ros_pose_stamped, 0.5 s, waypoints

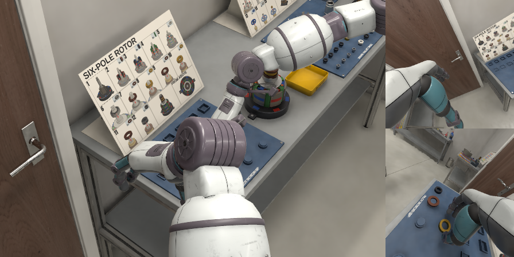R 696 -143 46, 0 0 -100, 18 98 0, 54, tips 21 21 153, 34 95 155, 9 95 155. L 585 357 437, 0 0 -100, -100 0 0, 119, tips 21 14 152, 30 -130 154, 6 -130 154. Camera 219 851 1242, 36 -60 -72, -86 -51 0
right_pose: {position: {x: 0.6958, y: -0.1435, z: 0.0458}, orientation: {x: -0.090, y: -0.996, z: 0.000, w: 0.000}}
right_gripper: {position: 0.0538}
right_thumb: {thumb_x: 0.0214, thumb_y: 0.0208, thumb_z: 0.1534}
right_index: {index_x: 0.0338, index_y: 0.0950, index_z: 0.1549}
right_middle: {middle_x: 0.0093, middle_y: 0.0950, middle_z: 0.1549}
left_pose: {position: {x: 0.5848, y: 0.3571, z: 0.4371}, orientation: {x: 0.707, y: -0.707, z: 0.000, w: 0.000}}
left_gripper: {position: 0.1190}
left_thumb: {thumb_x: 0.0214, thumb_y: 0.0135, thumb_z: 0.1519}
left_index: {index_x: 0.0299, index_y: -0.1296, index_z: 0.1536}
left_middle: {middle_x: 0.0058, middle_y: -0.1302, middle_z: 0.1545}

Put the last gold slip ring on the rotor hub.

right_pose: {position: {x: 0.6948, y: -0.1447, z: 0.0195}, orientation: {x: -0.090, y: -0.996, z: -0.001, w: 0.000}}
right_gripper: {position: 0.0335}
right_thumb: {thumb_x: 0.0215, thumb_y: 0.0287, thumb_z: 0.1534}
right_index: {index_x: 0.0338, index_y: 0.0830, index_z: 0.1549}
right_middle: {middle_x: 0.0093, middle_y: 0.0842, middle_z: 0.1549}
left_pose: {position: {x: 0.5852, y: 0.3568, z: 0.4369}, orientation: {x: 0.707, y: -0.707, z: 0.000, w: 0.000}}
left_middle: {middle_x: 0.0058, middle_y: -0.1301, middle_z: 0.1545}
